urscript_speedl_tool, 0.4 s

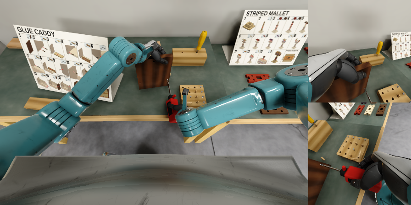R 94 548 273, -51 63 59, 82 57 10, 36, tips 15 20 124, 21 70 125, 4 72 125. L 46 422 433, 67 74 1, 4 -2 -100, 11, tips 17 -35 124, 20 -62 125, 4 -61 125. Base. Head 0 62. Camera 1409, 0 88 47, 100 0 0

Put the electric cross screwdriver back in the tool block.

speedl(in_tool([0.001, -0.005, -0.001, -0.50, 0.00, -0.44]), a=5) # right
rq_move(199) # right
set_thumb([0.000, 0.000, 0.000]) # right
set_index([0.000, 0.000, 0.000]) # right
set_middle([0.000, 0.000, 0.000]) # right
speedl(in_tool([0.000, 0.000, 0.000, 0.00, 0.00, 0.00]), a=5) # left
rq_move(255) # left
set_thumb([0.000, 0.000, 0.000]) # left
set_index([0.000, 0.000, 0.000]) # left
set_middle([0.000, 0.000, 0.000]) # left
set_base([0.000, 0.000, 0.000])
set_head([0.00, 0.00])
